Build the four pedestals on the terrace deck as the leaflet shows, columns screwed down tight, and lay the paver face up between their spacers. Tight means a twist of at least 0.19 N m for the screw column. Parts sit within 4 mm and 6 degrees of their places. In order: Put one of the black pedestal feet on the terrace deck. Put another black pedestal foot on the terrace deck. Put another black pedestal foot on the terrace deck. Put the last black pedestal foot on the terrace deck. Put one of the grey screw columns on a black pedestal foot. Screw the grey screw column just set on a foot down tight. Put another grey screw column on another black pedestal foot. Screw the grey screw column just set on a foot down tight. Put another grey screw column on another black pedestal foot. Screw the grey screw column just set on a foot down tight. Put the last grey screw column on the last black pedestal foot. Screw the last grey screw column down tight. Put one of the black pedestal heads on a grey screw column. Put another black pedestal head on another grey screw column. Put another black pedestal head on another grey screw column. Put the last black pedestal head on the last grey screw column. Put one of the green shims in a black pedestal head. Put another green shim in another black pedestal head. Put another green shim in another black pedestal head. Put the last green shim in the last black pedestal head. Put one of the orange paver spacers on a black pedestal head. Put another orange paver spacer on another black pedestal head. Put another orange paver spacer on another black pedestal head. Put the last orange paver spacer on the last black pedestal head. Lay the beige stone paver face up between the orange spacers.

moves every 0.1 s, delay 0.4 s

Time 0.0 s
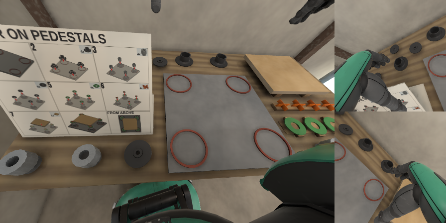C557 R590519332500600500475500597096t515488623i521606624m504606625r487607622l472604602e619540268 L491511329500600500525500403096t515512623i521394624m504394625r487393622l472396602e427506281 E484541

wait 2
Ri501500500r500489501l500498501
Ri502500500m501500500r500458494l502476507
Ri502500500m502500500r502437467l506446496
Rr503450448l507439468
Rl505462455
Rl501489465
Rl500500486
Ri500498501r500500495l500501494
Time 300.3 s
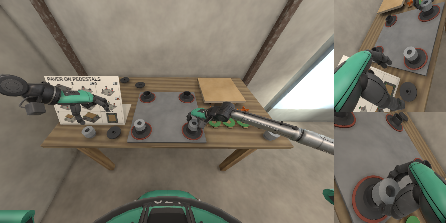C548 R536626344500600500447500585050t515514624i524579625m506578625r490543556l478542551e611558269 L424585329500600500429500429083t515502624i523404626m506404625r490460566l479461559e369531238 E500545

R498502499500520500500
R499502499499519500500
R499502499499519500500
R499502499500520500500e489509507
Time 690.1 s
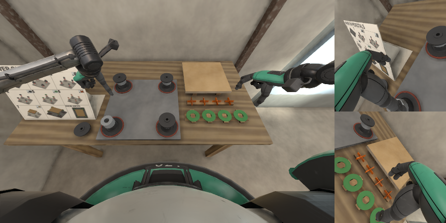C558 R583588331499600501459499591084t515497624i524596625m506596625r490540566l478539559e624511236 L425589342500600500587500450096t515512623i524394624m506393625r490460566l479461559e381541276 E500555

L471513483500490500500
L469514481500490500500
L468514480500490500500
L468514479500489500500
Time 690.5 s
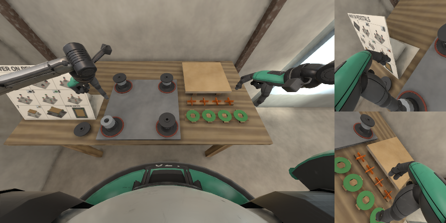C558 R583588331499600501459499591084t515497624i524596625m506596625r490540566l478539559e625511236 L418592338500600500590500456096t515512623i524394624m506393625r490460566l479461559e378540271 E500555

L469514480499489500500
L469514481499490500500
L469514482500490500500
L470515482500490500500
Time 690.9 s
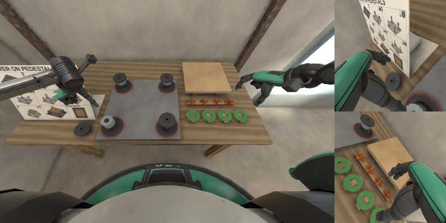C558 R583588331499600501459499591084t515497624i524596625m506596625r490540566l478539559e625511236 L405598330500600500595500470096t515512623i524394624m506393625r490460566l479461559e373538260 E500555

L473518484500491500500
L477522486500492500500
L483527491500494501500
L489531495500496501500
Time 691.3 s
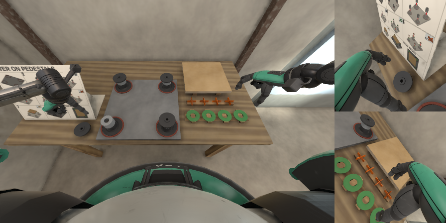C558 R583588331499600501459499591084t515497624i524596625m506596625r490540566l478539559e625511236 L392605322500600500599500485096t515512623i524394624m506393625r490460566l479461559e371534251 E500555

L495533499500497500500
L497533501
L499527501500499500500
L499520501
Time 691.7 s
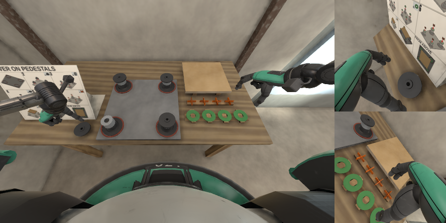C558 R583588331499600501459499591084t515497624i524596625m506596625r490540566l478539559e625511236 L383615317500600500600500496096t515512623i524394624m506393625r490460566l479461559e370532247 E500555

L499513500
L500508500
L500503500500499500500
L500501500
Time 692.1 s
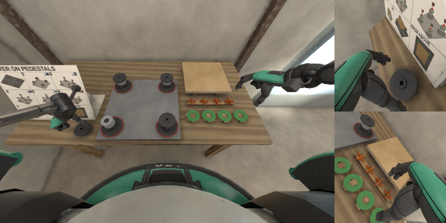C558 R583588331499600501459499591084t515497624i524596625m506596625r490540566l478539559e625511236 L382628317500600500600500499096t515512623i524394624m506393625r490460566l479461559e371537251 E500555

hold
hold
hold
hold
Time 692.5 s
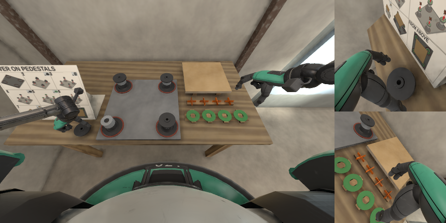C558 R583588331499600501459499591084t515497624i524596625m506596625r490540566l478539559e625511236 L381631317500600500600500499096t515512623i524394624m506393625r490460566l479461559e372539252 E500555

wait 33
L500501500
L500503500
L500507500
L501510501
L501513501
L500515500
L499514500e502504506
L499511500
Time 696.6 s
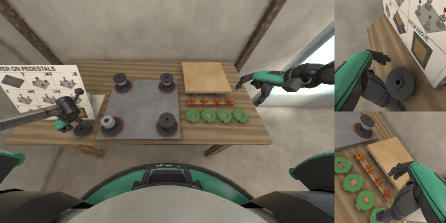C558 R583588331499600501459499591084t515497624i524596625m506596625r490540566l478539559e625511236 L381632317500600500600500499096t515512623i524394624m506393625r490460566l479461559e372540253 E500555

L500507500
L501505498
hold
L500500500
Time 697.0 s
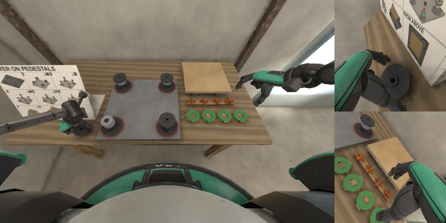C558 R583588331499600501459499591084t515497624i524596625m506596625r490540566l478539559e625511236 L382639317500600499600500499096t515512623i524394624m506393625r490460566l479461559e373543255 E500555

hold
hold
L500500500
hold
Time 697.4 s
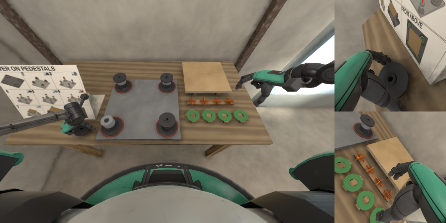C558 R583588331499600501459499591084t515497624i524596625m506596625r490540566l478539559e624511236 L382641317500600500600500499096t515512623i524394624m506393625r490460566l479461559e373543256 E500555

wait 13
Lt500490501i500509501m500505500
hold
Lt500492501i500508501m500506500
Lt500494500i500506500m500506500
Lt500494500i500506500m500506500
Li500505500m500506500
Lt500499500i500500501m500505500
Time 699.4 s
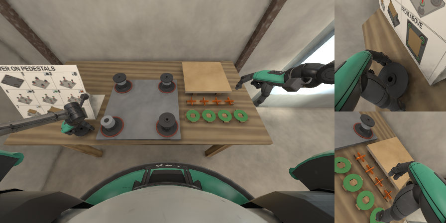C558 R583588331499600501459499591084t515497624i524596625m506596625r490540566l478539559e624511236 L382641317500600500600500499090t515504624i524402625m506397625r490460566l479461559e373543256 E500555

Lm500505500
Lt500492501i500505500m500502500
Lt500485501i500508500m500504500r500500497l500499498
Lt500480500i500509500m500506500l501500497
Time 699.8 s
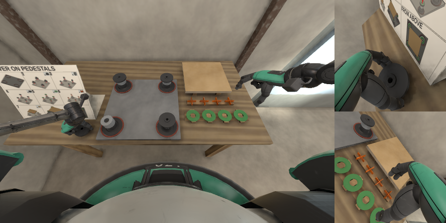C558 R583588331499600501459499591084t515497624i524596625m506596625r490540566l478539559e624511236 L382641317500600500600500499079t515500624i524407625m506404625r490460566l479461559e373543256 E500555

Lt501482500m500507500r500500497l501500497
Lr500500497l501500497
hold
Lr500500497l500500498
